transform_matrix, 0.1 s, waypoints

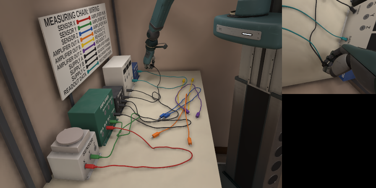R 203 -624 104, -45 -56 -70, 77 15 -62, 8, tips 15 36 123, 24 59 125, 6 59 124. Base. Camera 711 651 567, -28 -86 -44, -93 35 -9
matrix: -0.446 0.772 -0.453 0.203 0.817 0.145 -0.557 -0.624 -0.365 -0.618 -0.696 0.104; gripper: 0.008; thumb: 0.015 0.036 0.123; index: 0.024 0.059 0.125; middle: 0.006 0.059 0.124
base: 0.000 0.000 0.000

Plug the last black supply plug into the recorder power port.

matrix: -0.741 0.587 -0.326 0.224 0.621 0.416 -0.664 -0.624 -0.254 -0.695 -0.673 0.100; gripper: 0.000; thumb: 0.018 0.067 0.108; index: 0.020 0.043 0.118; middle: 0.005 0.044 0.117
base: 0.000 0.000 -0.001
